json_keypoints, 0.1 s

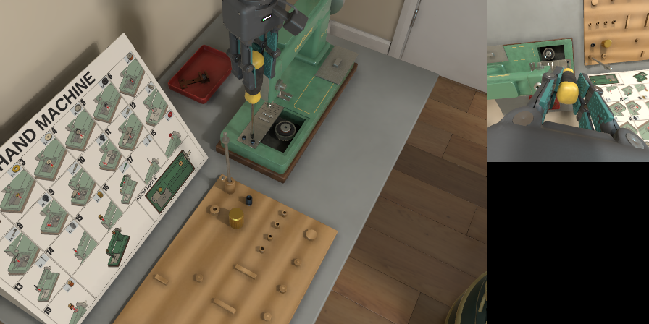R 892 31 252, 0 0 -100, 58 82 0, 28. Base. Camera 727 605 840, 17 -54 -82, -96 -29 -1
{"arm": {"points": [892.3, 30.8, 371.9, 878.2, 11.5, 251.8, 906.1, 50.9, 251.9]}, "base": [0.0, 0.0, 0.000]}

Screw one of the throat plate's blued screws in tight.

{"arm": {"points": [892.5, 30.6, 371.2, 886.7, 22.8, 251.2, 898.0, 39.4, 251.3]}, "base": [-0.1, 0.0, 0.000]}
